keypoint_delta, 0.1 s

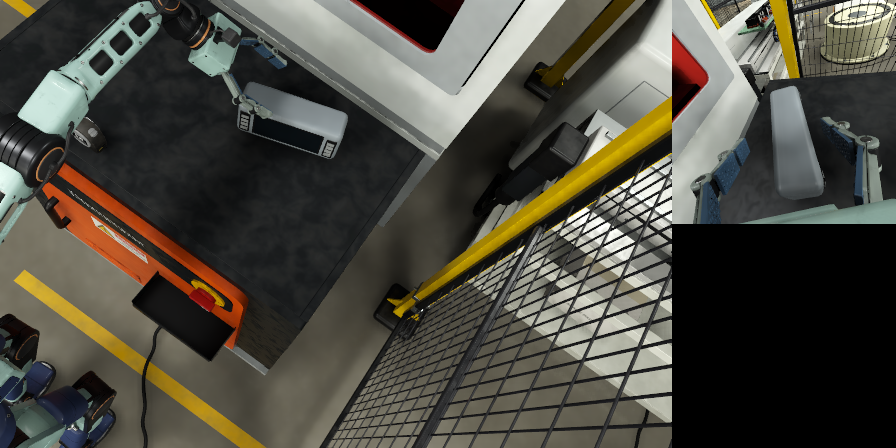R 80 1074 698, 79 60 -14, -20 4 -98, 112. Camera 2194, 18 92 35, 98 -20 0

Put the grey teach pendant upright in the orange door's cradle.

R513519496
